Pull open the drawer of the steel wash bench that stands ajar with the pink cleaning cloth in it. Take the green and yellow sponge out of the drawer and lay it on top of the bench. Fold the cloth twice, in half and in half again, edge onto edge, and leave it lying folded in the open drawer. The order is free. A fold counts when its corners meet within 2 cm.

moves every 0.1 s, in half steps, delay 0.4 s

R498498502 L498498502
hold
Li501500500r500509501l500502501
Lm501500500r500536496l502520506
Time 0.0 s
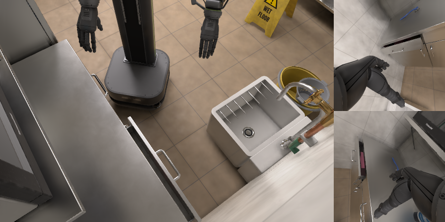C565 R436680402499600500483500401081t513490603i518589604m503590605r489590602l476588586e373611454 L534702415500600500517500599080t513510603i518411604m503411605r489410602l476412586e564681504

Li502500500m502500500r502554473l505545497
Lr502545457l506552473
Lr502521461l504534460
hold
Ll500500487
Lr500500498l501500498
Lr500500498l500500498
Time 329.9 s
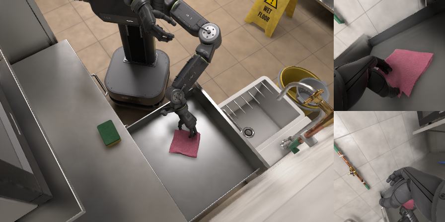C565 R503662397589542484483500401044t512511605i520568606m505567606r492534556l482533550e401667456 L521782354493597478420508560046t513490605i520431605m505431605r492466556l482467550e544716439

L505502498t500508499i500497500m500492500
L505502498500498500500t500509499i500496500m500492500
L504500500500498500500m500494500
hold
hold
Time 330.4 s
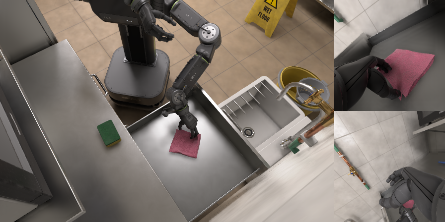C565 R503662397589542484483500401044t512511605i520568606m505567606r492534556l482533550e401667456 L522782354492597479420506560056t513495605i520427605m506426605r492466556l482467550e544716439

Lt500496500i500501500m499502500
Lt500490501i500504500m499505500r500500498l500500499
Lt500484500i500506500m499508500l501500498
Li500506500m500507500r500500497
Lt500493500m500505500l501500498
Lt500497500i500504500m500505500r500500498l500500498
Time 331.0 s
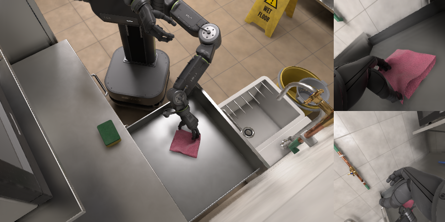C565 R503662397589542484483500401044t512511605i520568606m505567606r492534556l482533550e401667456 L523782353492597479419506559066t513501604i520424605m506420605r492466556l482467550e544716439

Li500504500m500505500r500500498l500500498
Lt499500500l500499499
Lr500499499
Li500502500m500502501r500499500l500500501
L497500501497502497500i500501500r500500501
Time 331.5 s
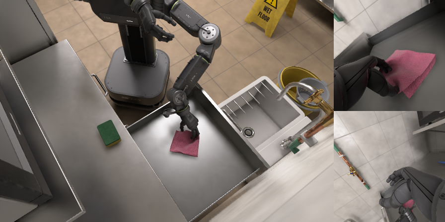C565 R503662397589542484483500401044t512511605i520568606m505567606r492534556l482533550e401667456 L523782353492597479419506559044t513486605i520431605m505428605r492466553l482467547e544716439

L496498500493508491500r500500502l500501502
L494496499489514484500i500501500m500502500
L491496500488520482500l500500502
L489496500486522481500r500500501
L487496501487522484500
L484496502490518487500m500501500
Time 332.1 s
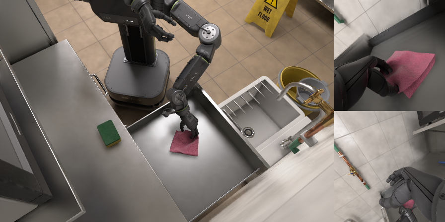C565 R503662397589542484483500401044t512511605i520568606m505567606r492534556l482533550e401667456 L523782353494597478421509560040t513486605i520435605m505433605r492466553l482467547e544716439

L484498502494512493500t500507500i500494500m500496500r500500502l500500501
L486500503t500514500i500489500m500490500
Lt500517499i500489500m500490500
Lt500516499
Lt499514499
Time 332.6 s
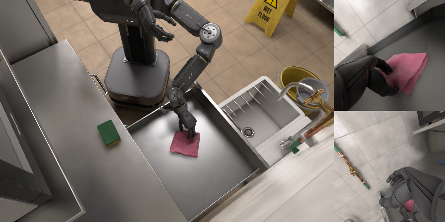C565 R503662397589542484483500401044t512511605i520568606m505567606r492534556l482533550e401667456 L521781353501596471431522569038t513485604i520435606m505434605r492466554l482467549e545717440

Lt499511499
hold
hold
Lt498505499
L499504502t497504499
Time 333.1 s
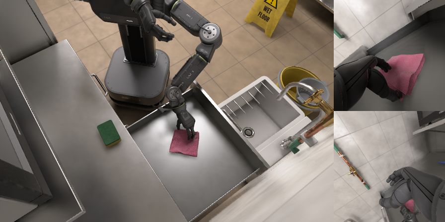C565 R503662397589542484483500401044t512511605i520568606m505567606r492534556l482533550e401667455 L519781353501595470432522570063t514499605i520424606m505424605r492466556l482467550e545717440

L500504500t497503499
L498502499
L497502497t497502499
L496502494t497500500
L494502493
L495502491t498498500
L496502494t500497500
Lt501496500
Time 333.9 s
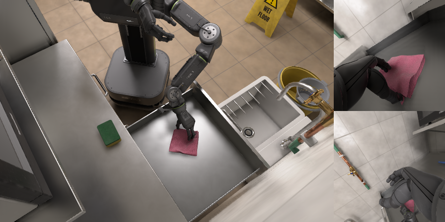C565 R503662397589542484483500401044t512511605i520568606m505567606r492534556l482533550e401667456 L519781352500596470432522570066t512503604i520424606m505424605r492466556l482467550e545717440

Lt501496500
Lt501497501
Lt501498501
Lt501498501
hold
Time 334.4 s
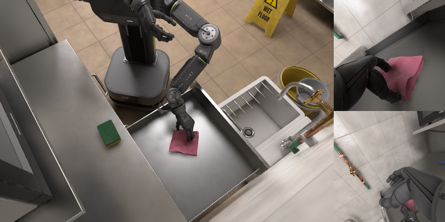C565 R503662397589542484483500401044t512511605i520568606m505567606r492534556l482533550e401667456 L519781351501596470432522570063t511499604i520424606m505424605r492466556l482467550e544717439

L499498502t501499500
L499494502t501499500
L499490502
L498482499
L497464501t500501500e501480503
L497450501500502500500t500497500i500502500m500503500
L496450498503508497500t500492500i500507500m500508500
L496460498507518494500t500499500i500499500m500501500
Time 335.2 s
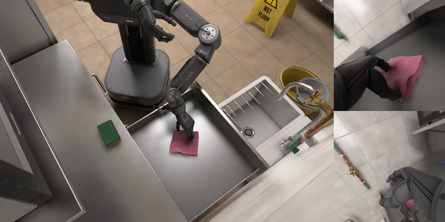C565 R503662396589542484483500401044t512511605i520568606m505567606r492534556l482533550e401667456 L519780351501595470432523570060t513497605i520424606m505424605r492466556l482467550e544717439

L497472497513528490500t500494500i500502500m500503500r500500499
L497480497516536487500t500499500i500502500m500502500r500501500
L497484497519540486500t500496500i500507500m500505500
L495484496520542485500t500496500i500504500m500505500
L495484496522542485500i500504500m500504500
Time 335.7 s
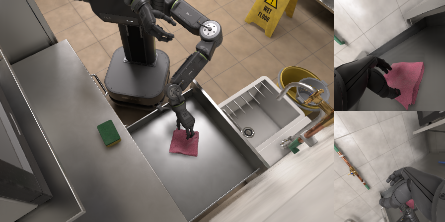C565 R503662397589542484483500401044t512511605i520568606m505567606r492534556l482533550e401667456 L518772351501596472437522574053t513493605i520426606m505428605r492466556l482467550e545713440

L495484496522544485500t500497500i500501500m500502500
L495486496521544487500t500491499i500505499m500504499r500499498l501500499
L495486496519544486500t500499500i500501500m500501500r500499500l501500500
L495486496519542486500t500501500i500501500e489484491
L493486495519540486500r500500501
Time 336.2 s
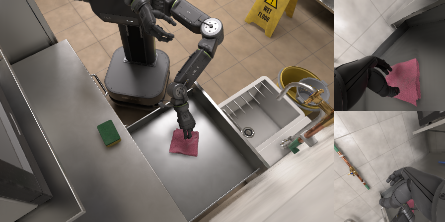C565 R503662397589542484483500401044t512511605i520568606m505567606r492534556l482533550e401667456 L518770350505599485461516591042t513488605i520432606m505434605r492467556l482467550e546711441

L495488496516534487500m500499500
L496490498513528490500
hold
L497494501
hold
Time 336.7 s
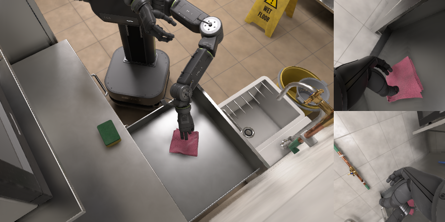C565 R503662397589542484483500402044t512511605i520568606m505567606r492534556l482533550e401666456 L517768349511599496489505599039t513486605i520434605m505435605r492466555l483467550e544708440

hold
hold
L493510512493500506500t500497500i500503500m500503500
L487520525484502511500t500491500i500509500m500508500
L480534537475502517500t500498500i500501500m500501500
L475540543470504520500t500493499i500503499m500503499r500500499
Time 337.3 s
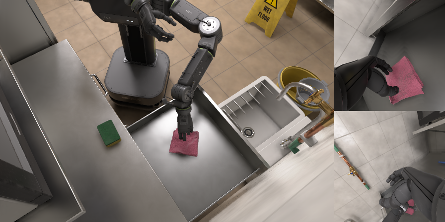C565 R503662397589542484483500401044t512511605i520568606m505567606r492534556l482533550e401666456 L517767349514599499499501600039t513486605i520434605m505434605r492466555l483467550e543707439

L474542539472504519500t500497500i500504500m500504500r499500500
L478540530478502515500t500496500i500505500m500504500
L485540520487502510500t500497500i500504500m500504500
L493540512i500501500m500501500
L497530507t500493498i499504499m500503499r500500499l500500499
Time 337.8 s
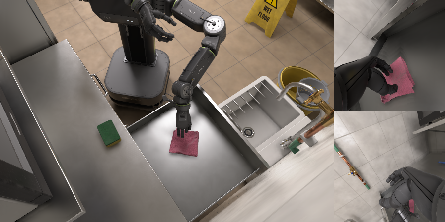C565 R503662397589542484483500401044t512511605i520568606m505567606r492534556l482533550e401666456 L514772353506599487500513599028t513480604i520439605m505439605r492466555l483467550e548710444

L498518504t500501500i500501500m500500501r501500500l500501500
Lt500496499i500503499m500502499r500500499
Lt500502501i500500501m500501501r500500501
Lt500498500i500501500m500502500
Lt500494498i500503499m500504499r500500498l500499499
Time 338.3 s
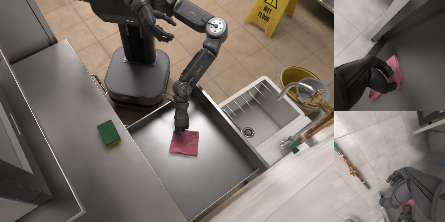C565 R503662396589542484483500401044t512511605i520568606m505567606r492534556l482533550e401666455 L512780356501598479500521598017t513474604i520445605m505444605r491466555l482467549e551715447

Lt500502501i500499500m500501500r501500500l500499500
L498500504m500499500r500500501
L498504504m500498501r500500501
L498506504t500502500
L499506502
L497504501
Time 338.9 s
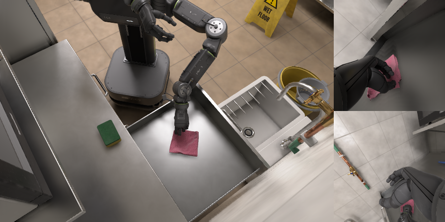C565 R503662397589542484483500401044t512511605i520568606m505567606r492534556l482533550e401666456 L512780356501598479500521598011t513471603i520448604m505447604r492466554l482467549e551716447

L497502501
L499502502
L499502502
hold
L499502502
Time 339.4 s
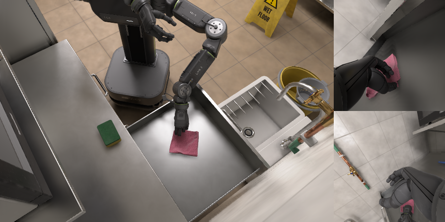C565 R503662397589542484483500401044t512511605i520568606m505567606r492534556l482533550e401666456 L512782356501598479500521598018t513476604i520445605m505445605r492466555l482467550e551716447

hold
L499498502
Lt500501501
hold
Lt500502501
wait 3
L498500499
L497500497t499502500
